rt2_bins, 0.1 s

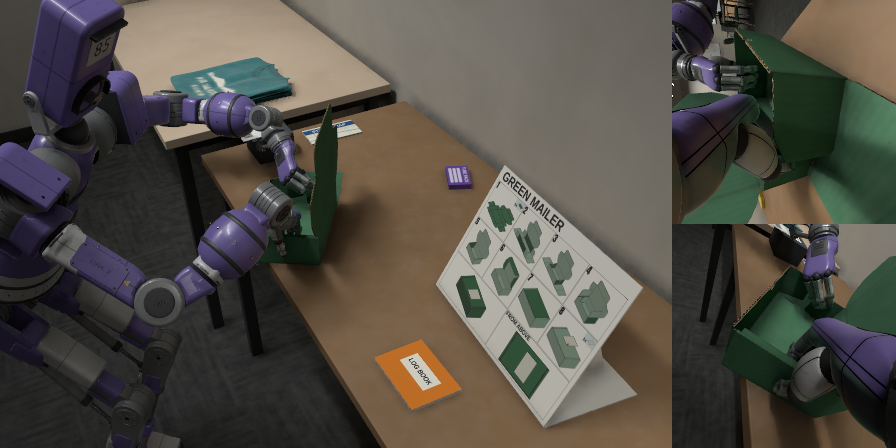R 501 74 821, -1 0 -100, -1 100 0, 3, tips 14 39 124, 21 57 125, 4 58 124, -12 58 122. L 528 314 827, 75 1 -66, 5 99 9, 0, tips 15 -39 124, 21 -51 125, 4 -51 124, -13 -48 121. Base. Camera 900 -1225 1818, -17 80 -57, 99 16 -7

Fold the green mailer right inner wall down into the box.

0 128 128 127 128 128 128 254 128 126 129 128 129 129 128 128 128 128 128 128 128 128 128 128 128 128 255 128 128 128 128 128 128 128 128 128 128 128 128 128 128 128
